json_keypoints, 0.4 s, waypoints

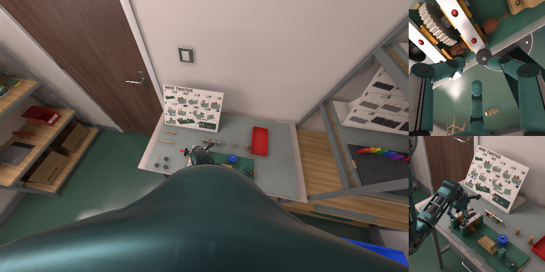R 346 48 153, 0 0 -100, -95 -32 0, 40, tips 0 -28 152, 24 14 152, -24 14 152. Base. Camera 96 4 912, 50 3 -87, 7 -100 0
{"arm": {"points": [346.6, 48.0, 272.5, 374.6, 58.1, 152.5, 318.3, 38.8, 152.5], "thumb": [0.0, -28.4, 152.2], "index": [24.2, 13.9, 151.9], "middle": [-24.2, 14.0, 151.8]}, "base": [0.0, 0.0, 0.000]}

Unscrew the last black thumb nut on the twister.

{"arm": {"points": [346.3, 31.3, 250.2, 375.1, 38.5, 130.2, 317.4, 24.4, 130.2], "thumb": [0.0, -27.8, 152.2], "index": [24.0, 14.4, 151.9], "middle": [-24.1, 13.8, 151.8]}}
